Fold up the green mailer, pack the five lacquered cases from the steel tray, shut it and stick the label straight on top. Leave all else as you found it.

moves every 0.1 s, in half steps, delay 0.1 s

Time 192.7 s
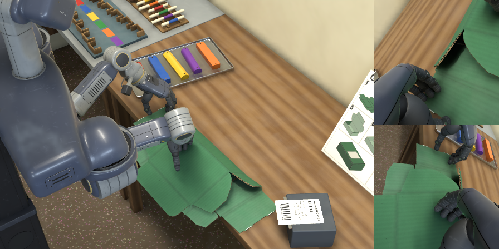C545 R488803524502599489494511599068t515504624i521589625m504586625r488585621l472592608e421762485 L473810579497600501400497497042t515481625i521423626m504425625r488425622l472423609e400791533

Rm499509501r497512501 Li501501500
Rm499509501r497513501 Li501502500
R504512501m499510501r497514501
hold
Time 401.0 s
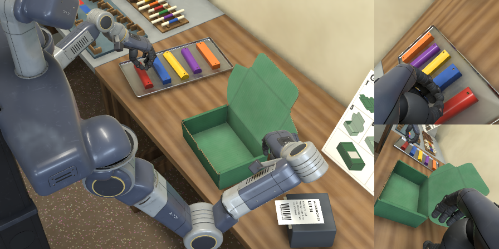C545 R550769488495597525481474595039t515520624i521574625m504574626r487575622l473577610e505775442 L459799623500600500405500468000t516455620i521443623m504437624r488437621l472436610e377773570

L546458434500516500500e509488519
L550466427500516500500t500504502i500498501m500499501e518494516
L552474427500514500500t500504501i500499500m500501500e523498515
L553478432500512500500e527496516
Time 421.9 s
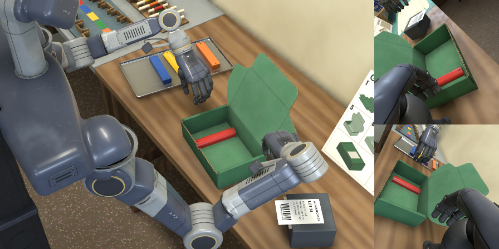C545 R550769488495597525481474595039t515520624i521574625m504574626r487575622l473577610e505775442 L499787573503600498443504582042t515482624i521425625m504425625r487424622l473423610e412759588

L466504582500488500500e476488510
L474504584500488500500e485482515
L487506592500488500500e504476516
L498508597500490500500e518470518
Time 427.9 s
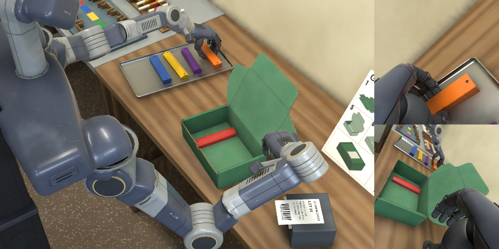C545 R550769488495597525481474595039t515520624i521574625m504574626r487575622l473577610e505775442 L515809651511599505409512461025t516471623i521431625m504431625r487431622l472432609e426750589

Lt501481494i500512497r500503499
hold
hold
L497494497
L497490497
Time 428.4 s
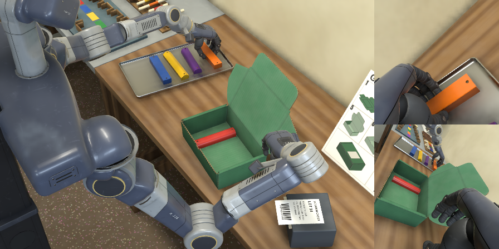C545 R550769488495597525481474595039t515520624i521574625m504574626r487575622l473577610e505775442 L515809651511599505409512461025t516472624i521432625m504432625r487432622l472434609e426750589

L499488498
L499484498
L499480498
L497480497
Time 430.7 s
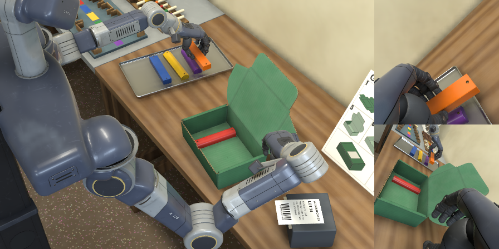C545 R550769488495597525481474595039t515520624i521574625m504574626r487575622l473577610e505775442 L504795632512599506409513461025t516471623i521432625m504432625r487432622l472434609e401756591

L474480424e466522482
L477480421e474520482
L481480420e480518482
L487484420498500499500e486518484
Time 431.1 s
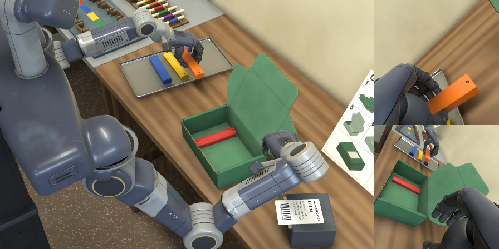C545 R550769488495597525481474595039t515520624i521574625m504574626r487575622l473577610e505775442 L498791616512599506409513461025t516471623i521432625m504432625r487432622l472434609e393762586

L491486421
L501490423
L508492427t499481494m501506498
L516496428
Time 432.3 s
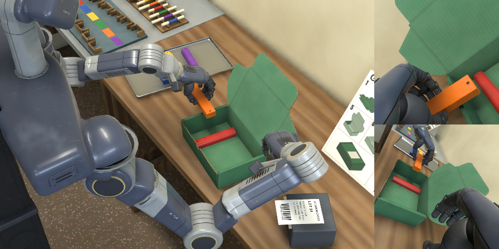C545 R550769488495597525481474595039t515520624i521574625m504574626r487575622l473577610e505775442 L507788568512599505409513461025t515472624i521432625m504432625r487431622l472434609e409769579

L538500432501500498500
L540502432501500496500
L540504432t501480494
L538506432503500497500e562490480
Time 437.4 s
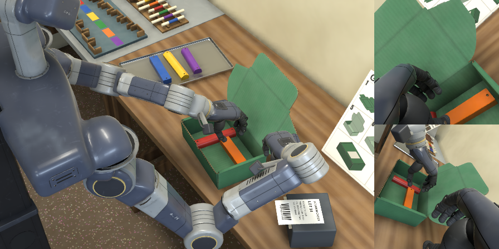C545 R550769488495597525481474595039t515520624i521574625m504574626r487575622l473577610e505775442 L527790534516598508410518461037t515479624i521427625m504427625r487427621l472424609e438767569

L440490581e420514534
L436492588e411514529
L437494590499500502500e412510525
L442498581e418506518
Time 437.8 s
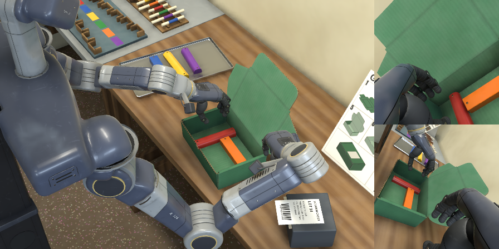C545 R550769488495597525481474595039t515520624i521574625m504574626r487575622l473577610e505775442 L517788550516598507410518461041t515481624i521425625m504425625r487425621l472422609e422770576

L448498575499500502500
L450500573
L453502572499500502500
L453504572e438494505
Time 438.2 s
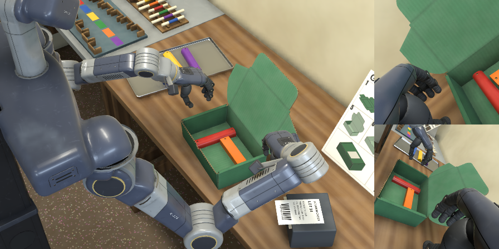C545 R550769488495597525481474595039t515520624i521574625m504574626r487575622l473577610e505775442 L504788569515599507410517461041t515481624i521425625m504425625r487425621l472422609e404771578

L455506572e441490504
L454508574e444490501
L454508574499500502500e448488500
L457508573e454486500
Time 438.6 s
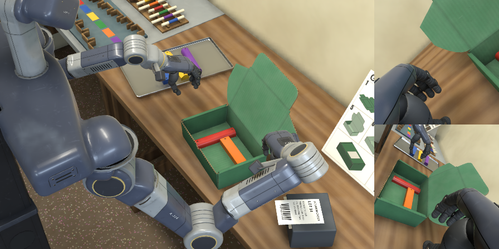C545 R550769488495597525481474595039t515520624i521574625m504574626r487575622l473577610e505775442 L496790583515599507409516461041t515481624i521425625m504425625r487425621l472422609e390770579

L457506571e460484501
L457508573499500504500
L458508575496500505500
L460508574496500507500
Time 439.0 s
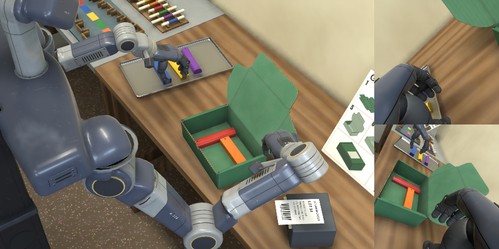C545 R550769488495597525481474595039t515520624i521574625m504574626r487575622l473577610e505775442 L486792602512599505409513461041t515481624i521425625m504425625r487425621l472422609e381766579

L460510574497500510500
L463514573497500510500e492472521
L465516573496500507500e496472522
L468514568496500507500
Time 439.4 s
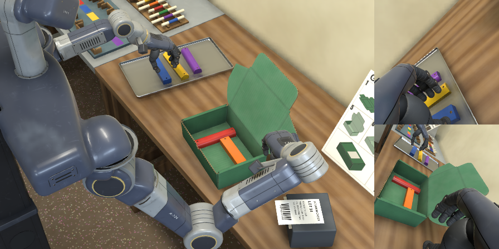C545 R550769488495597525481474595039t515520624i521574625m504574626r487575622l473577610e505775442 L478795618506600503408506461041t515481624i521425625m504425625r487425621l472422609e378761583

L473510559498500508500
L481508545498500506500
L487506532499500504500
L491502516
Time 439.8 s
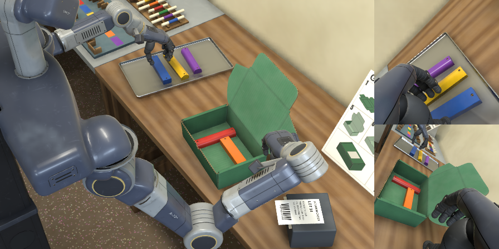C545 R550769488495597525481474595039t515520624i521574625m504574626r487575622l473577610e505775442 L473797630501600500408501461041t515481624i521425625m504425625r487425621l472422609e379757586

hold
hold
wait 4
L501498496
hold
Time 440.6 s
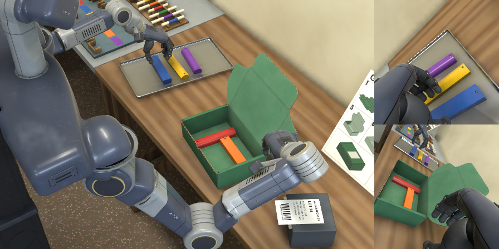C545 R550769488495597525481474595039t515520624i521574625m504574626r487575622l473577610e505775442 L472798632500600500408500461041t515481624i521425625m504425625r487425621l472422609e379756586

hold
hold
L499504498
L499510498
L498516499
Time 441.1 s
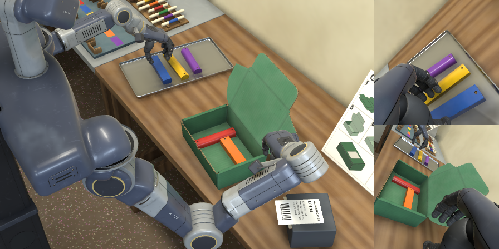C545 R550769488495597525481474595039t515520624i521574625m504574626r487575622l473577610e505775442 L472798632500600500408500461041t515481624i521425625m504425625r487425621l472422609e379757586

L498522499
L498526499
L501528498
L501526498e504504499
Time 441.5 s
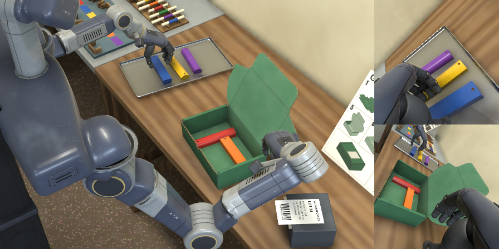C545 R550769488495597525481474595039t515520624i521574625m504574626r487575622l473577610e505775442 L472802632500600500408500461041t515481624i521425625m504425625r487425621l472422609e380759585

L499522498
L498514499
L499510498
L499504498
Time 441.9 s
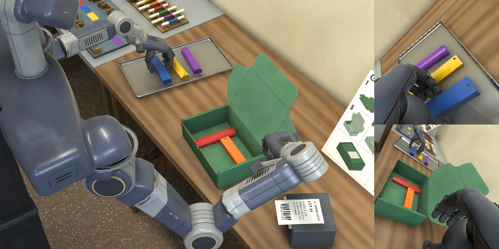C545 R550769488495597525481474595039t515520624i521574625m504574626r487575622l473577610e505775442 L472808632500600500408500461041t515481624i521425625m504425625r487425621l472422609e380760584

Lt500496500i500504500m500504500r500504500l500503500
L500498500t500495500i500502500m500501500l500505500
Lt501489498i500505499m500502499r500505500l500506500
Lt500496500i500505500m500505500r500505500
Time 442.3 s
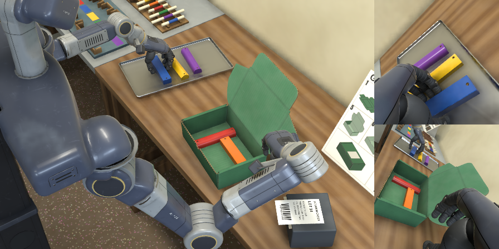C545 R550769488495597525481474595039t515520624i521574625m504574626r487575622l473577610e505775442 L472809632500600500408500461036t515478624i521427625m504427625r487428621l472425609e380760584

L501498498t500498500m500504500l500503500
Lt499504501i500500501m500504501
Lt500497500i500501500m500499500r500501500l500504500
Lt501488497i500506498m500501499r500502500
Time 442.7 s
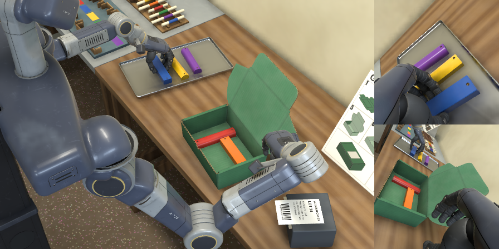C545 R550769488495597525481474595039t515520624i521574625m504574626r487575622l473577610e505775442 L473809632500600500408500461029t515475624i521431626m504431625r487432622l473429609e380760584

Lt502478494i500512497m500505498r501503499l500500499
Lt501479494i500512497l500503500
Lr501504499l500502500
Lt501480494i499513497m500505499r500503499l500503500
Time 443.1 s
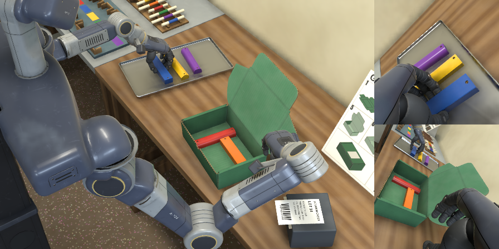C545 R550769488495597525481474595039t515520624i521574625m504574626r487575622l473577610e505775442 L473809632500600500408500461025t516472624i521432625m504431625r488432622l473432609e380760584

hold
hold
hold
hold
L499494498
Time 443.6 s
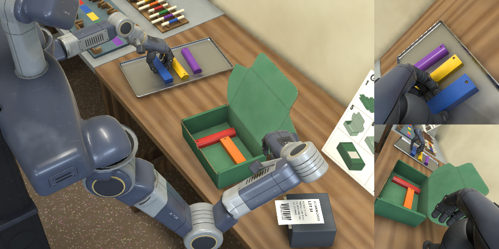C545 R550769488495597525481474595039t515520624i521574625m504574626r487575622l473577610e505775442 L473809632500600500408500461025t516472624i521432626m504432625r487433621l473435609e380760584

L499490498
L498486499
L498484499
L499482498
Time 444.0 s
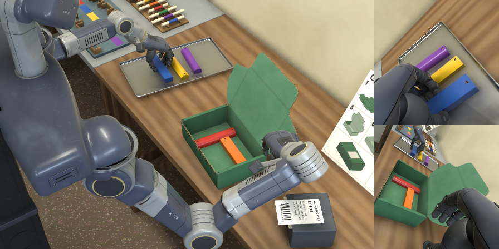C545 R550769488495597525481474595039t515520624i521574625m504574626r487575622l473577610e505775442 L472807632500600500408500461025t516472624i521432626m504432625r487433621l473435609e380760584

L499482498
L501480498
L501478498
L499478498
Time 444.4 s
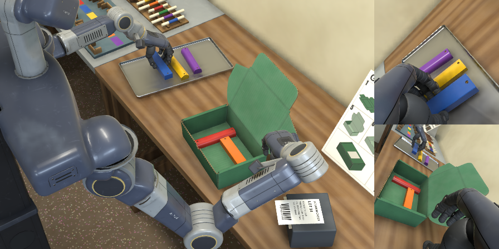C545 R550769488495597525481474595039t515520624i521574625m504574626r487575622l473577610e505775442 L473803632500600500408500461025t516472624i521432626m504432625r487433621l473435609e380759585

L499482498
hold
Lt500480493i500513496
L498498499
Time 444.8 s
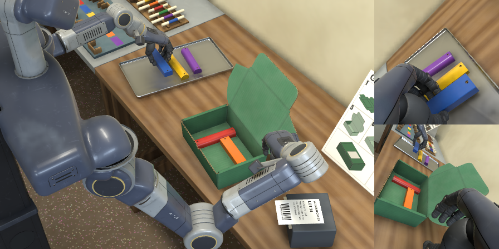C545 R550769488495597525481474595039t515520624i521574625m504574626r487575622l473577610e505775442 L473801632500600500408500461025t516472624i521432626m504432625r487433621l473435609e380758586

hold
L499496496
L504492487
L507488475
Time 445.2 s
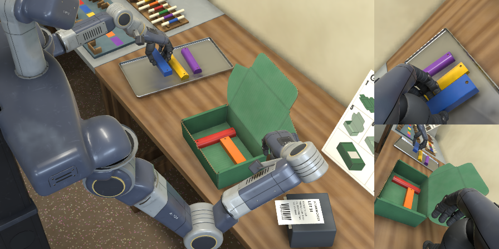C545 R550769488495597525481474595039t515520624i521574625m504574626r487575622l473577610e505775442 L473800631500600500408500461025t516472624i521432625m504432625r487433621l473435609e379758586

L511484460e499496502
L517480449
L519476439
L523476432
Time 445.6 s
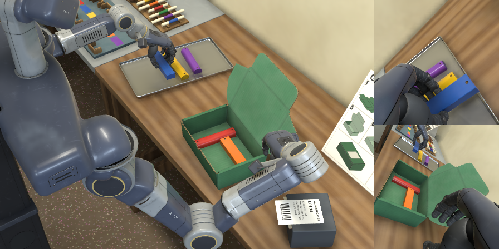C545 R550769488495597525481474595039t515520624i521574625m504574626r487575622l473577610e505775442 L476797623500600500408500461025t516472624i521432625m504432625r487433621l473435609e379758586

L524476430
L524478430e513498506
L526478430
L526478430
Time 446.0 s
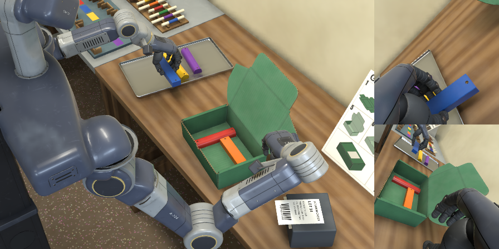C545 R550769488495597525481474595039t515520624i521574625m504574626r487575622l473577610e505775442 L481792607500600500408500461025t516472624i521432625m504432625r487433621l473435609e380759585

L524480430
L524482430
L526486430e535500510
L528490431499502502500e538498511
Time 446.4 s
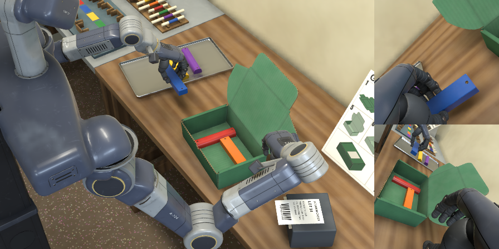C545 R550769488495597525481474595039t515520624i521574625m504574626r487575622l473577610e505775442 L486788592501600500408501461025t516472624i521432625m504432625r487433621l473435609e386760586

L528494431t500480494m501506498r500502500e542502506
L528496431e545506502
L528498429e547508503
L528500429e551506502
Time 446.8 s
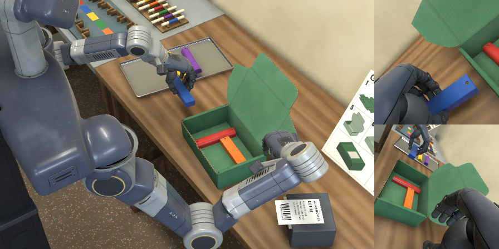C545 R550769488495597525481474595039t515520624i521574625m504574626r487575622l473577610e505775442 L493787577500600500408500461025t515472624i521432625m504432625r487432622l473435609e395760587

L528498429e556504499
L530498430e559504496
L530498431e562502495
L532498432501500498500e563500491
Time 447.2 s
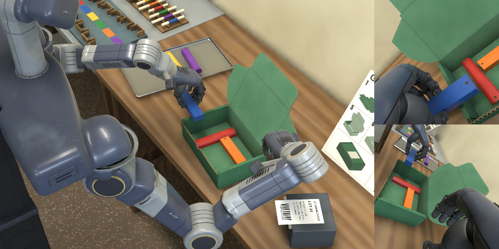C545 R550769488495597525481474595039t515520624i521574625m504574626r487575622l473577610e505775442 L499787562500600500408500461025t515472624i521432625m505432625r487432622l473435609e407761587

L533498435e566498487
L535500435r500504499e569498484
L537502436e570496480
L539502436e567494477
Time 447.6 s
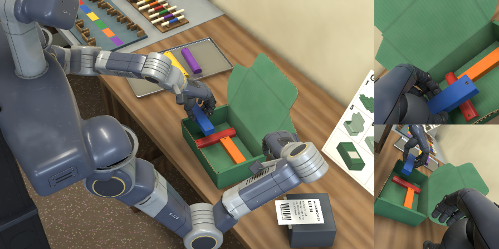C545 R550769488495597525481474595039t515520624i521574625m504574626r487575622l473577610e505775442 L507787547500600500408500461025t515472624i521432625m505432625r487432622l473435609e421761584

L537504436e564494472
L536508438e561494469
L533508443e554494472
L528506452
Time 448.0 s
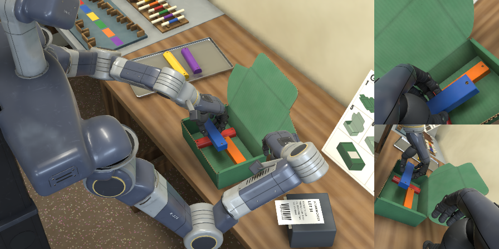C545 R550769488495597525481474595039t515520624i521574625m504574626r487575622l473577610e505775442 L515789534500600500408500461025t515472624i521432625m505432625r487433622l473435609e435760578

L523504463
L516504473
L506502485
hold
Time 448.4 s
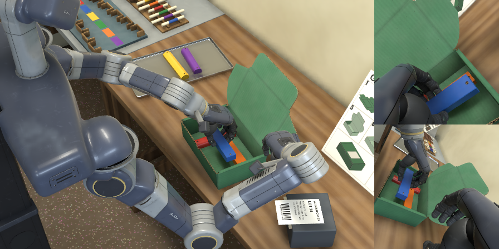C545 R550769488495597525481474595039t515520624i521574625m504574626r487575622l473577610e505775442 L520790526500600500408500461025t515472624i521432625m505432625r487433622l473435609e443759572

hold
hold
hold
L498498501500502500500
L496498501
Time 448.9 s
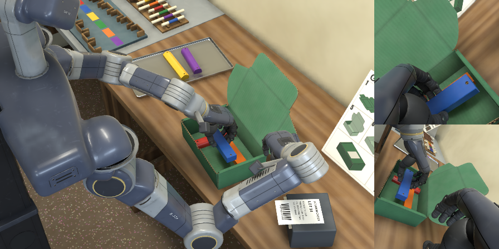C545 R550769488495597525481474595039t515520624i521574625m504574626r487575622l473577610e505775442 L520790526500600500408500461025t515472624i521432625m505432625r487433622l473435609e443759572

L496498501
hold
hold
L498506501
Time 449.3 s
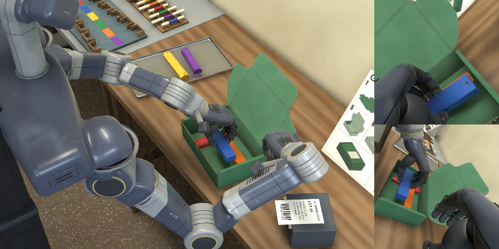C545 R550769488495597525481474595039t515520624i521574625m504574626r487575622l473577610e505775442 L520790526500600500407500462025t515472624i521432625m505432625r487433622l473435609e443759572

L498514501
L498522501
L496528501
L496534499
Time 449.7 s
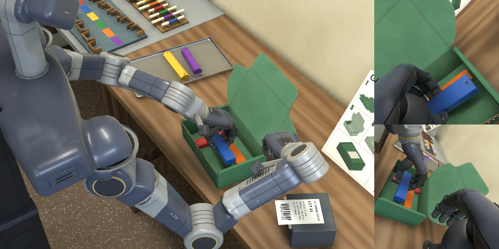C545 R550769488495597525481474595039t515520624i521574625m504574626r487575622l473577610e505775442 L520794526500600500407500462025t515472624i521432625m505432625r487433622l473435609e442760572

L496538499e490510497
L496540499
L496540499t502480494i500511497
L496536499
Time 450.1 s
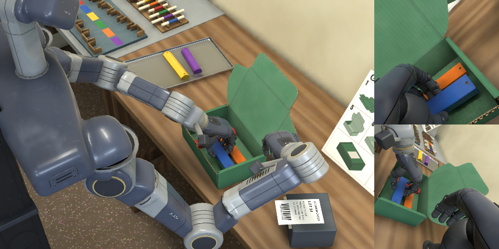C545 R550769488495597525481474595039t515520624i521574625m504574626r487575622l473577610e505775442 L519801526500600500407500462025t515472624i521432625m505432625r487433622l473435609e439763571

L496530499
L496522499
L496516499
hold
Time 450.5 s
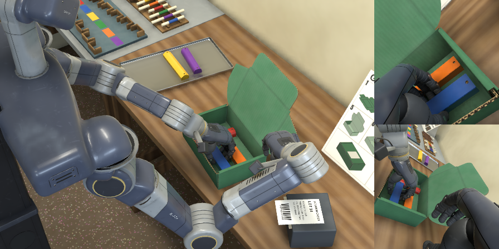C545 R550769488495597525481474595039t515520624i521574625m504574626r487575622l473577610e505775442 L519808526500600500407500462025t516472624i521432625m505433625r487433621l473435609e437766570

L498508501t500484496i499509498m500503499
Lt500495499i500503500m500501500r500501500
Lt500501500i500499500m500499500r500499500l500499500
Lt500502500i500498500m500498500r500497500l500498500
Lm500498500
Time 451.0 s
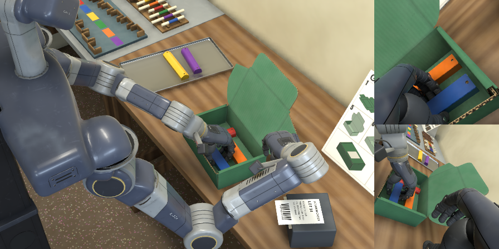C545 R550769488495597525481474595039t515520624i521574625m504574626r487575622l473577610e505775442 L519809526500600500407500462026t516473624i521432626m505433625r487434621l473435609e437767570

Li500499500
Lt500502500i500497500m500497500r500498500l500497500
L496498499r500498500
Li500499500
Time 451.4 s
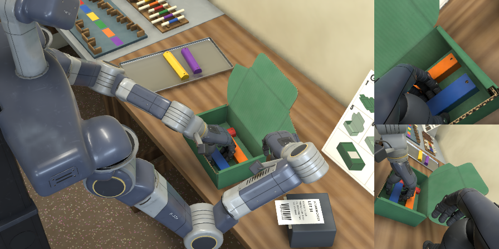C545 R550769488495597525481474595039t515520624i521574625m504574626r487575622l473577610e505775442 L519810526500600500407500462031t516476624i521429625m504430625r487430621l473431609e437767570

hold
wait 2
L498484499
L498466501e510484507
L499448502t500502500m500501500r500499500l500496500e518476511
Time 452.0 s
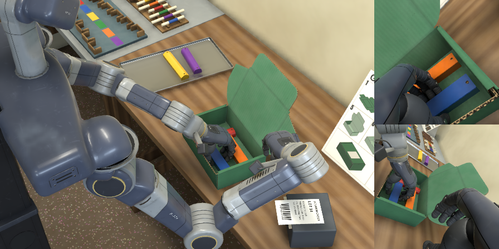C545 R550769488495597525481474595039t515520624i521574625m504574626r487575622l473577610e505775442 L519808526500600500407500462033t516477624i521429625m504428625r487429621l473430609e437766570

L501436504e522474510
L501432504t499501500m500500501e522476510
L500440508e516476511
L490458528l500499500
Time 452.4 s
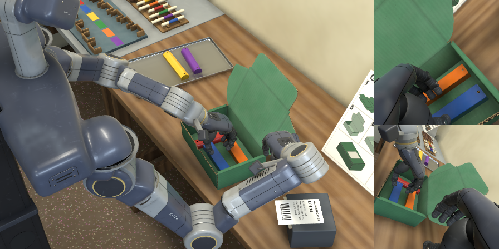C545 R550769488495597525481474595039t515520624i521574625m504574626r487575622l473577610e505775442 L519797526500600500407500462034t516478624i521429625m504429625r487428621l473427609e441761572

L475474551t500502500i500498500m500498500r500498500l500498500
L462484575500498500500
L454490589e426504541
L450492596e416502541
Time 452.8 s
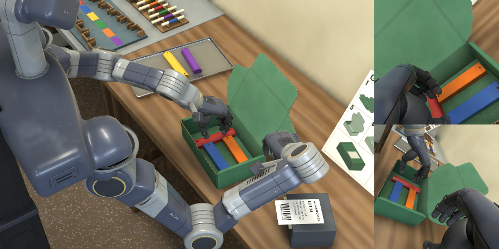C545 R550769488495597525481474595039t515520624i521574625m504574626r487575622l473577610e505775442 L515789537500600500408500462037t515479624i521427625m504427625r487427621l473425609e434760578

L450494596e412502533
L456496589e419502523
L462498585e427500517
L465502580e434498513
